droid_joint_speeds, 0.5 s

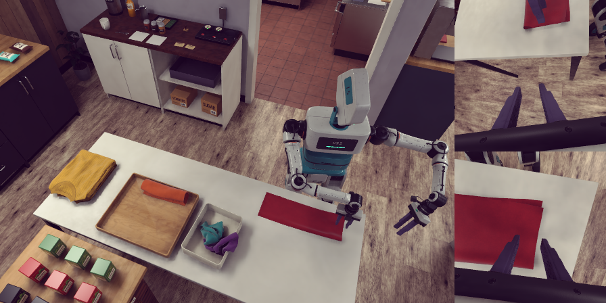R joints 65 -6 -82 73 -117 93 92, 418 99 49, 0 0 -100, 26 96 0, 46. L joints 68 82 -77 98 110 -60 -87, 468 366 140, 27 -45 -85, -95 2 -31, 38. Torso joints 402. Base. Camera 1322 -460 1721, -63 -7 -77, -11 99 -1

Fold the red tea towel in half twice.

[-0.04, -0.05, -0.05, -0.10, -0.02, -0.02, -0.03, 0.62, 0.00, 0.00, 0.00, 0.00, 0.00, 0.00, 0.00, 0.70, 0.000, 0.000, 0.000, 0.000]
